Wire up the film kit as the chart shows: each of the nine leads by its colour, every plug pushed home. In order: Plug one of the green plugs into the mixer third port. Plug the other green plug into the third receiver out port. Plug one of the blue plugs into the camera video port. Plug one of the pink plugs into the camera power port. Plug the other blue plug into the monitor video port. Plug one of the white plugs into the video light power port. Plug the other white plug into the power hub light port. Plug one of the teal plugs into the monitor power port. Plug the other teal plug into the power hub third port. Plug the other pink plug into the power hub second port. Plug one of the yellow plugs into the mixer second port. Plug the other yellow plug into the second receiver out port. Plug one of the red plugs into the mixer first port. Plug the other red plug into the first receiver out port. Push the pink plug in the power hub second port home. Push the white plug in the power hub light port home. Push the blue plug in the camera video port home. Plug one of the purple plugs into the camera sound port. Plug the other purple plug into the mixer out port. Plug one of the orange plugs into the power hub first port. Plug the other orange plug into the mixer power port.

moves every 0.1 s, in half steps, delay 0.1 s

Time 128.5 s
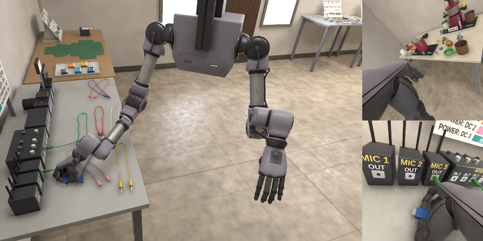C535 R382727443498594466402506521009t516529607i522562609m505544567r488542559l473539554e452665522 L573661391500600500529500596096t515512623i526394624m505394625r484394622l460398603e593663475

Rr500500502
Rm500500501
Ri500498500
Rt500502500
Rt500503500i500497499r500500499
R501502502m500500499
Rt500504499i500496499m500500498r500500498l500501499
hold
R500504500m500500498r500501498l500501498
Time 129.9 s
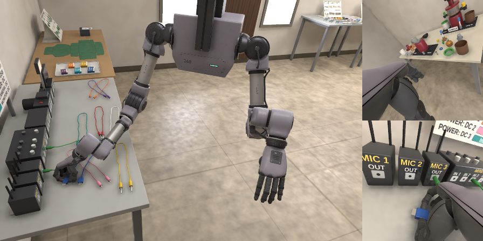C535 R382726443498594466402506521007t515530608i522561609m505544565r488542557l472540552e452666522 L573661391500600500529500596096t515512623i526394624m505394625r484394622l460398603e593664475

R499482498t502510496i499490495m500501499r500500499l500500499
R499482498t502507497i499492496m500501498r500501498
R501484497
R502490499l500501499
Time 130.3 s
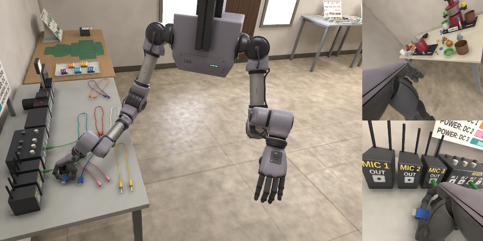C535 R382723443498594466402506521007t515531608i522562609m505545564r488542556l472540551e451666523 L573661391500600500529500596096t515512623i526394624m505394625r484394622l460398603e593663475

hold
hold
hold
R500492500497502499500
R501480502496506500500
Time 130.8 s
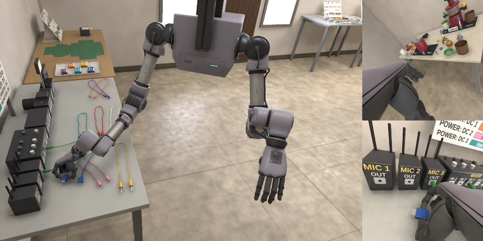C535 R382722443498594466402506521007t515531608i522562609m505545563r488543556l472540551e451666523 L573661391500600500529500596096t515512623i526394624m505394625r484394622l460398603e593663475

R501468506496508500500
R504458507493510500500
R507448508490512499500
R508442509490512499500t502508497i499491495
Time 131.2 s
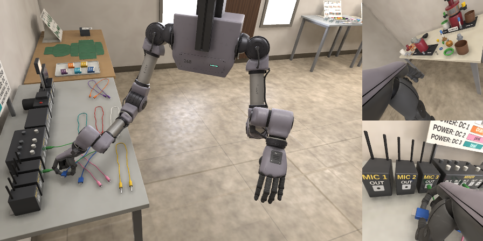C535 R383714444496592461404507527007t515531608i522562609m505545563r488543556l472540551e452667527 L573661391500600500529500596096t515512623i526394624m505394625r484394622l460398603e593663475

R507442512488512500500t502510496i499489494
R505444513488514500500t502512495i499487493
R506446515491514501500t503514494i499486491
R506446515489514502500t503516493i499484490
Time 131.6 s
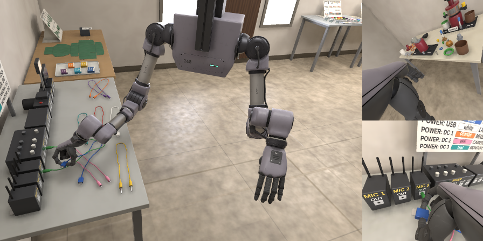C535 R384701447492588454407510536007t515531608i522561609m505545563r488543556l472540551e451668531 L573661391500600500529500596096t515512623i526394624m505394625r484394622l460398603e593663475

R507442517489516502500t503518492i498483489
R508440518489516502500
R508442518488516503500
R509444520488518503500
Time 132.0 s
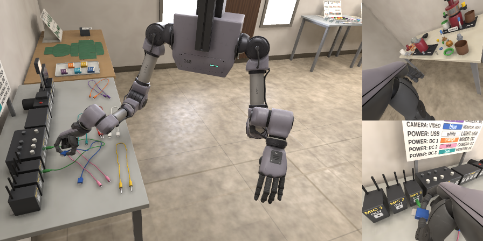C535 R386688450484584448412512546007t515531608i522561609m505545563r488543556l472540551e451668534 L573661391500600500529500596096t515512623i526394624m505394625r484394622l460398603e593663475

R510446522488518503500
R512448521489518504500
R509452520489518504500
R506456518489518504500
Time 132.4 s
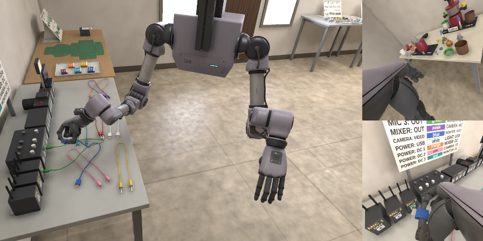C535 R388676455475578443419515556007t515531608i522561609m505545563r488543556l472540551e452669536 L573661391500600500529500596096t515512623i526394624m505394625r484394622l460398603e593663475

R504466514491514505500
R503478510495508503500t503513495i499486492m500500499r500501499
R502492503498504501500t503511496i499488493
Rt502507498i499492496
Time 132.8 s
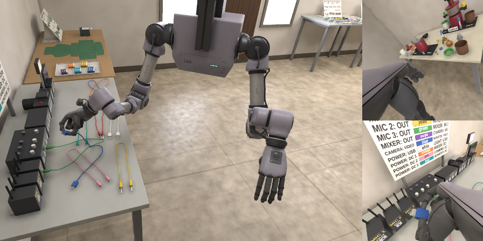C535 R388670457468574441424516562007t515531608i522561609m505545563r488543556l472540551e453669535 L573661391500600500529500596096t515512623i526394624m505394625r484394622l460398603e593663475

Ri499492495
R500500500
B500500499
B501497492
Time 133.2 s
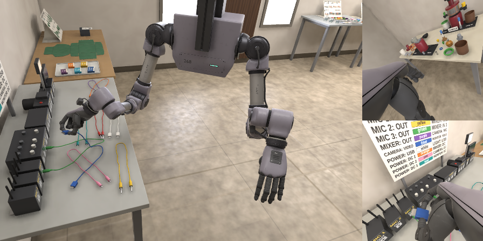C535 R388670457467574441424516563007t515531608i522561609m505545562r488544555l472540551e453669535 L573661391500600500529500596096t515512623i526394624m505394625r484394622l460398603e593663475

B502491478
B503484462
B504478447
B504475438
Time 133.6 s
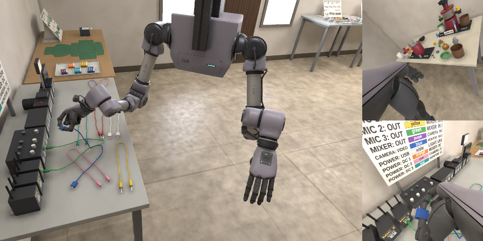C535 R378670470463574444429516569007t515531608i522561609m505545562r488544555l472540551e447669544 L556661389500600500537500593096t515512623i526394624m505394625r484394622l460398603e580663470

B505472431
B505471429
B505473431
B504475438
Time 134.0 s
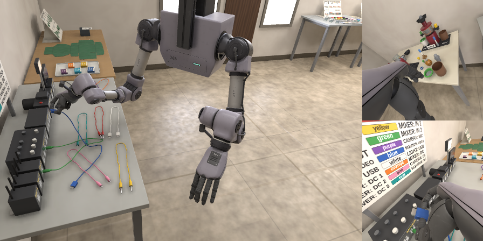C535 R354669505452574453444516582007t515531608i522561609m505545562r488544555l472540551e438669564 L512661389500600500555500584096t515512623i526394624m505394625r484394622l460398603e552663464

B503479448
B503484460
B502491477
hold
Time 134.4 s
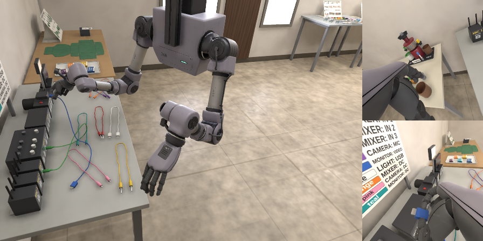C535 R343669533446574460457516589007t515531608i522561609m505545562r488544555l472540551e434669577 L483661396500600500566500575096t515512623i526394624m505394625r484394622l460398603e535663463

hold
hold
hold
hold
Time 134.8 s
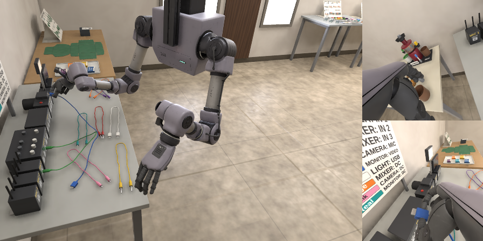C535 R343670534446574461457516589007t515531608i522561609m505545562r488544555l472540551e435669577 L482661395500600500567500574096t515512623i526394624m505394625r484394622l460398603e536663463

hold
hold
hold
hold
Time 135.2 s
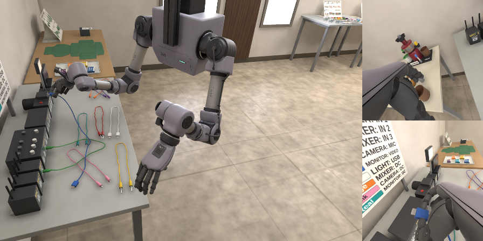C535 R343670534445574461457516589007t515531608i522561609m505545562r488544555l472540551e435669577 L482661396500600500567500574096t515512623i526394624m505394625r484394622l460398603e536663463

hold
R500504507502500499500
R498510517502500496500
R496516533501500495500
R494520541503498494500
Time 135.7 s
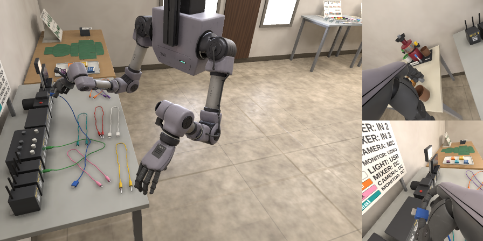C535 R343672537447576461458516589007t515531608i522561609m505545562r488544555l472540551e433668582 L482661395500600500567500574096t515512623i526394624m505394625r484394622l460398603e536663463

R491526547507498491500
R489532548507500489500
R486532548507502489500
R484530549507504489500
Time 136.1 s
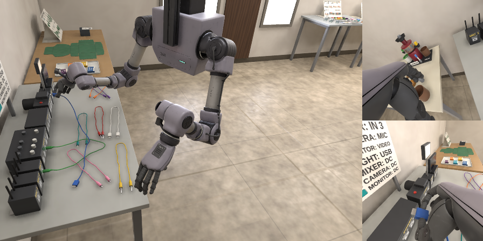C535 R340678548453581465459515590007t515531608i522561609m505545562r488544555l472540551e429665594 L482661396500600500567500574096t515512623i526394624m505394625r484394622l460398603e536663463

R485530550507504489500
R487532549507504491500
R487532549507506491500
R487530549508506490500
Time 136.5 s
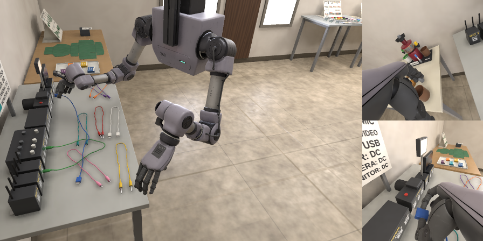C535 R338685559458586471463513592007t515531608i522561609m505545562r488544555l472540551e425660604 L482661396500600500567500574096t515512623i526394624m505394625r484394622l460398603e536663463

R486528548508506490500
R486530548507508491500t502508497i499492496
R485530546507510491500
R486532548508510493500
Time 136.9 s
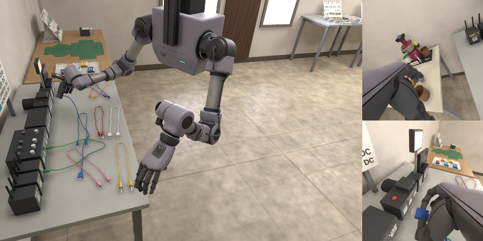C535 R335691568462589477468511594007t515531608i522561609m505545562r488544555l472540551e423657608 L482661396500600500567500574096t515512623i526394624m505394625r484394622l460398603e536663463

R483534547506508494500
R483540550506510494500
R483538547507510496500t502509497i499491496
R484538544505508497500t502511495i499490494
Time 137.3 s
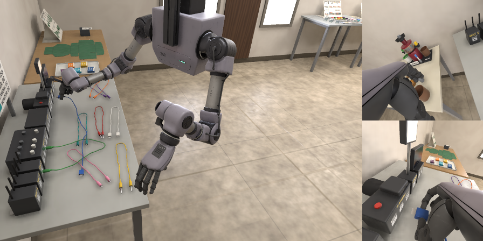C535 R331700580465592485476507597007t516531608i522561609m505545562r488544555l472540551e421655611 L482661396500600500567500574096t515512623i526394624m505394625r484394622l460398603e536663463

R481540543503508498500t502510496i499491495
R478540541502508499500t502509496
R476544538500506500500t502511496i499490495
R475544536500506500500t502513494i499488493
